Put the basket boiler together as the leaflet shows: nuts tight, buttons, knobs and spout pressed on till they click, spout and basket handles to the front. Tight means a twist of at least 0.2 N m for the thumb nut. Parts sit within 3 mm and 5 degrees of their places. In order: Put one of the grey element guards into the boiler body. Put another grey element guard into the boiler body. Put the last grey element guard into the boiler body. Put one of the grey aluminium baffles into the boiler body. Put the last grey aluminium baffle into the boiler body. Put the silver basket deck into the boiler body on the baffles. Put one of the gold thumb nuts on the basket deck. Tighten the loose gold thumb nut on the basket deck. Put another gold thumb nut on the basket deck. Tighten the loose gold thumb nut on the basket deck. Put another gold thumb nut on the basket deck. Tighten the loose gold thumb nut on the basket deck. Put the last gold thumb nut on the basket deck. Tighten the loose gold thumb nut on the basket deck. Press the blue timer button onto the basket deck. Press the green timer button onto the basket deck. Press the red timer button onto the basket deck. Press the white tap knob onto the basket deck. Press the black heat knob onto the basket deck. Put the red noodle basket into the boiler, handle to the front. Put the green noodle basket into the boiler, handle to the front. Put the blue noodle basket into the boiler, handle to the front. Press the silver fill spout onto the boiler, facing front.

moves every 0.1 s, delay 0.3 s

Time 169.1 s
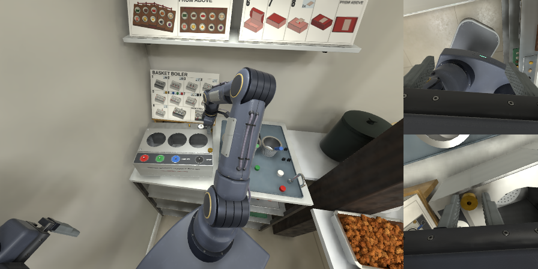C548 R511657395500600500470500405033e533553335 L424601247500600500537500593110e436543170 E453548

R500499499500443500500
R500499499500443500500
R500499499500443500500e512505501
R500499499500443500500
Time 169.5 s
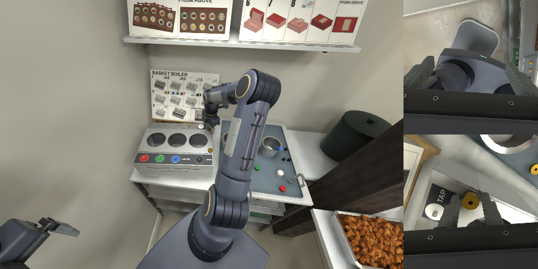C548 R511657395500600500559500420033e537554336 L424601247500600500537500593110e436543170 E453548

R501499499500442500500
R501499499500442501500
R501500498500444500500
R501500498500443500500e511506501
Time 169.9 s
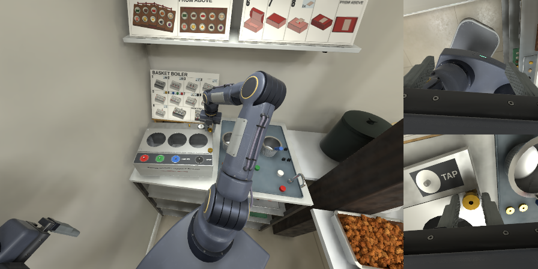C548 R511657395500600500598500479033e541556336 L424601247500600500537500593110e436543170 E453548

R500499499500443500500
R501499500500443500500
R500499499500443500500
R500499498500443500480e512507502
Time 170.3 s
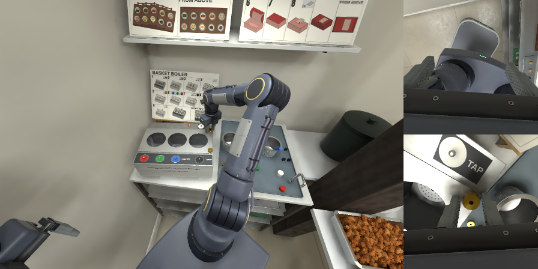C548 R511657395500600500574500567033e545558337 L424601247500600500537500593110e436543170 E453548

R501499498501443500500
R501499499501447500500
R500500499500466500500
hold
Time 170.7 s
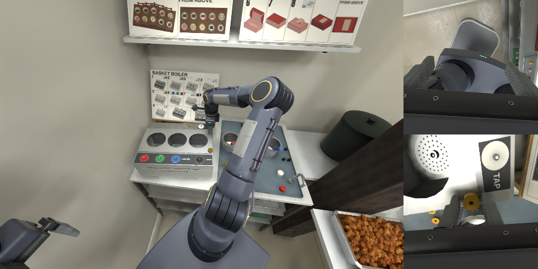C548 R511657395500600500500500600033e549561338 L424601247500600500537500593110e436544169 E453548

hold
hold
hold
hold
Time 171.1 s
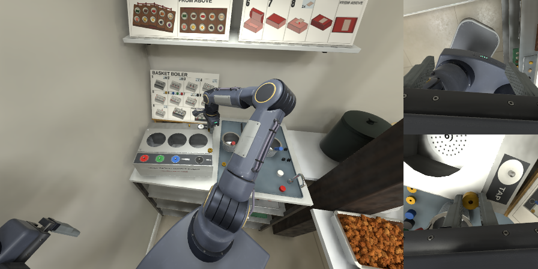C548 R512657395500600500460500592023e552563338 L424601247500600500537500593110e436543169 E453548

R499499498500523500500
R499499498500547500500e493496499
R499500498499558500500
R498500498500558500500
R498500498500557500500
R499500499500557501500
